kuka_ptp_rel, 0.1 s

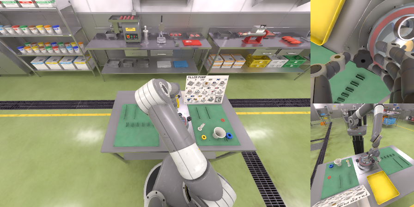R joints -66 55 -47 101 37 57 104, 534 291 115, 0 0 -100, -57 -82 0, 51, tips 0 -38 176, 30 36 178, 0 36 178, -30 36 178. Torso joints 906. Base. Camera 7 188 911, 55 25 -80, 41 -91 0

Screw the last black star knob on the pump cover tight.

PTP_REL {A1 1.86, A2 -1.34, A3 2.76, A4 0.01, A5 -2.49, A6 -1.73, A7 -8.91}
GRIP(50.7)
